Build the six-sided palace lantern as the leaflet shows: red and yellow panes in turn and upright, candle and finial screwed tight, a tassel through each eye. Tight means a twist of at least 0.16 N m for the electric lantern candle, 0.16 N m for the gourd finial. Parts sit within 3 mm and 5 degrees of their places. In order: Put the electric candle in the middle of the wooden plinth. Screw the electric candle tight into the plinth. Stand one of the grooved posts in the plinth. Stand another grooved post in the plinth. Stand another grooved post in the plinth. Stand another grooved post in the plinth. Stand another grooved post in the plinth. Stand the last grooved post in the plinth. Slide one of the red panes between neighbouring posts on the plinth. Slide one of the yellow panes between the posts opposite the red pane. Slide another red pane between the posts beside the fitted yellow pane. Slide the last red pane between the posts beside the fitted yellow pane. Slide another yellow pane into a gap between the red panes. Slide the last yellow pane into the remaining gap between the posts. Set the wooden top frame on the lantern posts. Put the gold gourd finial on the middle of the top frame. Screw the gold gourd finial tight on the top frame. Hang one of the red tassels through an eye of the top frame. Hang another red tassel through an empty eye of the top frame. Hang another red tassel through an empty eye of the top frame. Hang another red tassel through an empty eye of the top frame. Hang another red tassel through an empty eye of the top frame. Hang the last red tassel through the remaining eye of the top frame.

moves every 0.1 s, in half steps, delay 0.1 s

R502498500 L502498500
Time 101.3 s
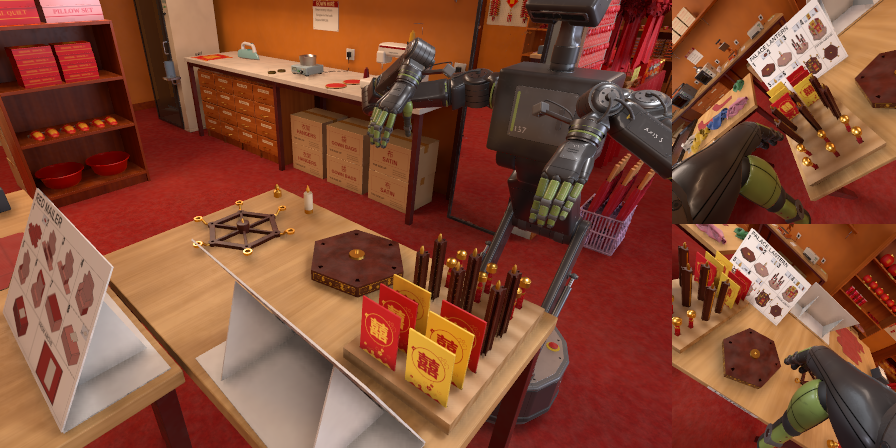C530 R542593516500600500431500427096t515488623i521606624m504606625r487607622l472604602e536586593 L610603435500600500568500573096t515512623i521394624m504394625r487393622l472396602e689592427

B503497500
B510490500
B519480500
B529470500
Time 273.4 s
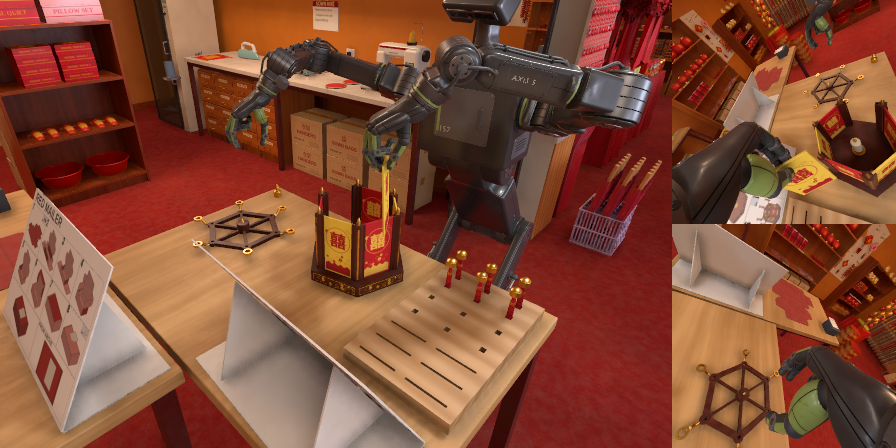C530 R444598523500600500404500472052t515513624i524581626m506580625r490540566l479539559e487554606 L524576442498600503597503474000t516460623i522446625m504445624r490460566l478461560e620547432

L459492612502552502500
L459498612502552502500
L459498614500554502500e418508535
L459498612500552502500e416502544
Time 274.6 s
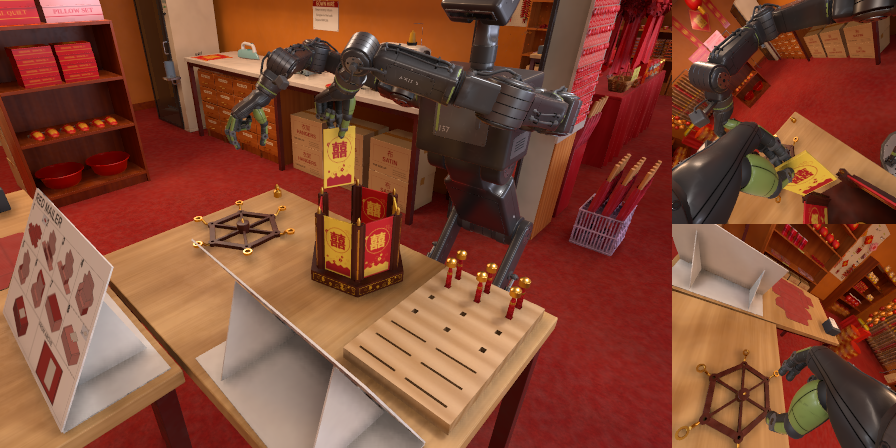C530 R444598523500600500404500472052t515513624i524581626m506580625r490540566l479539559e487554605 L504580492497600505547505412000t516460623i522446625m504445624r490460566l478461560e584553450

hold
hold
L506500499502498500500
L509504498508494500500e510504490
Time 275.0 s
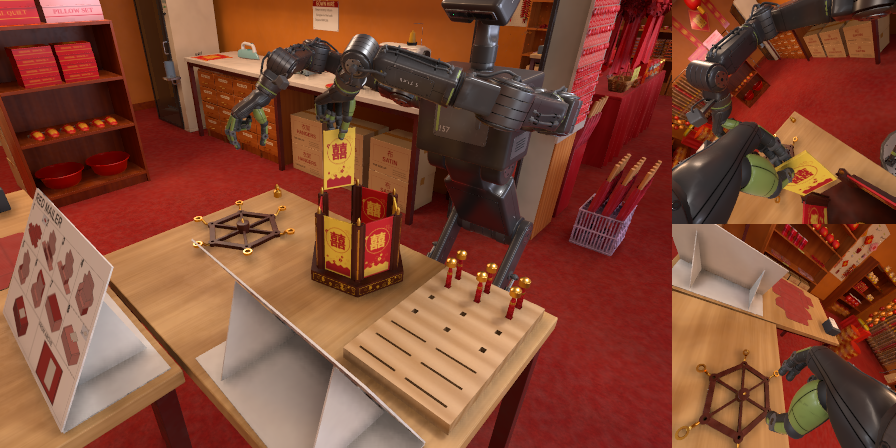C530 R444598523500600500404500472052t515513624i524581626m506580625r490540566l479539559e487554606 L504581492497600505548506412000t516460623i522446625m504445624r490460566l478461560e584554450

L509504496510492500500
hold
L504500501
L504504503
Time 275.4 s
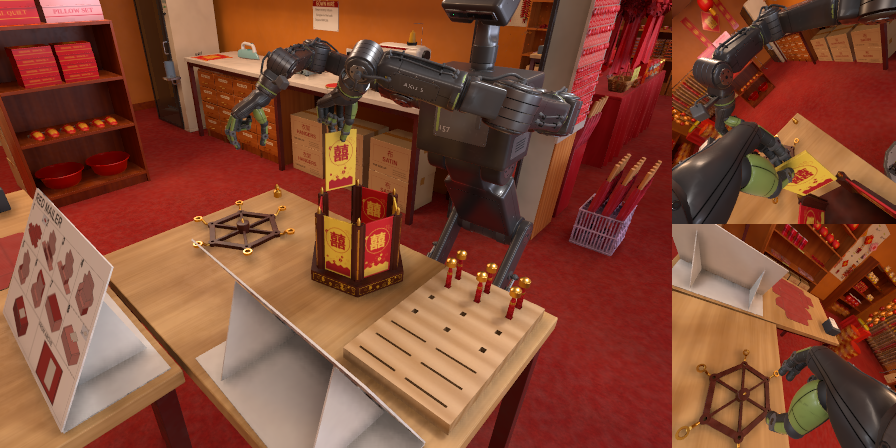C530 R444598523500600500404500472052t515513624i524581626m506580625r490540566l479539559e487554605 L505582492497600509551510414000t516460623i522446625m504445624r490460566l478461560e586555448

L502508502
L502508498
L504508499
L504508499
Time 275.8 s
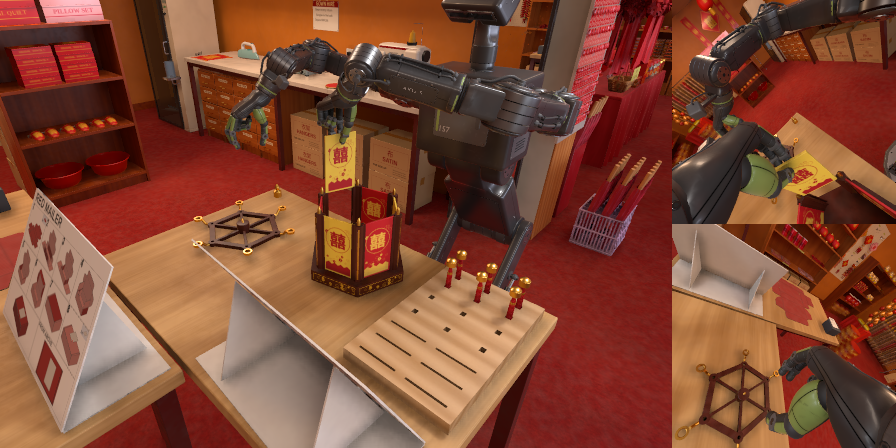C530 R444598523500600500404500472052t515513624i524581626m506580625r490540566l479539559e487554606 L505584492497600509551510414000t516460623i522446625m504445624r490460566l478461560e586556447

L504506501
hold
hold
hold
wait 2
